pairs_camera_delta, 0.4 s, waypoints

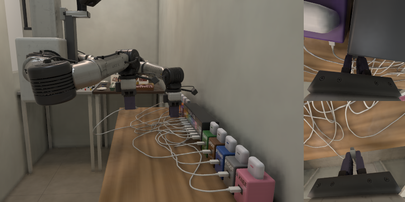R -82 18 903, 5 98 22, 8 21 -97, 12. L 100 58 1079, 4 98 21, 8 20 -98, 15. Base. Camera 333, 1 -98 -21

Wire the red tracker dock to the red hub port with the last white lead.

R: position x=+0 y=+0 z=+0 grip=-12 | L: position x=+12 y=+6 z=+1 grip=-15 | base forward=+0 left=+0 turn_left=+0.0
